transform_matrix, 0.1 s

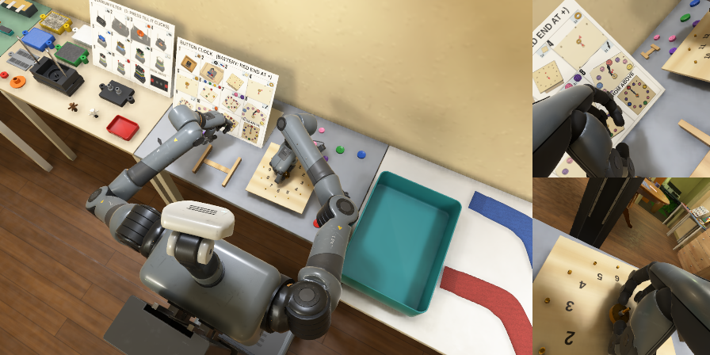R 521 57 48, 1 -2 -100, -95 32 -2, 11, tips 17 27 108, 25 63 109, 6 45 63, -14 43 56. L 529 331 109, 0 0 -100, -96 27 0, 12, tips 17 -27 107, 26 -66 109, 6 -44 75, -13 -40 67. Base. Camera -41 -221 1283, 38 24 -89, 48 -88 -4
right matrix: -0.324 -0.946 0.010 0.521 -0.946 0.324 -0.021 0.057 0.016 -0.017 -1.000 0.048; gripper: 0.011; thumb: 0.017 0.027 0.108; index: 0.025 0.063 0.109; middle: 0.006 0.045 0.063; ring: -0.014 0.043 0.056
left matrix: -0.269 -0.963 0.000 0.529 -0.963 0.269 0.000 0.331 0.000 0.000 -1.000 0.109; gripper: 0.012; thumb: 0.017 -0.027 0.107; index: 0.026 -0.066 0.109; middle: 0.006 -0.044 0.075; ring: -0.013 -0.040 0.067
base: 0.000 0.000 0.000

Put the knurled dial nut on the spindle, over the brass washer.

right matrix: -0.531 -0.847 0.006 0.520 -0.847 0.531 -0.022 0.058 0.016 -0.017 -1.000 0.045; gripper: 0.000; thumb: 0.018 0.033 0.106; index: 0.025 0.057 0.106; middle: 0.006 0.045 0.064; ring: -0.013 0.043 0.056
left matrix: -0.269 -0.963 -0.001 0.529 -0.963 0.269 0.000 0.330 0.000 0.001 -1.000 0.109; thumb: 0.017 -0.026 0.107; middle: 0.006 -0.043 0.075
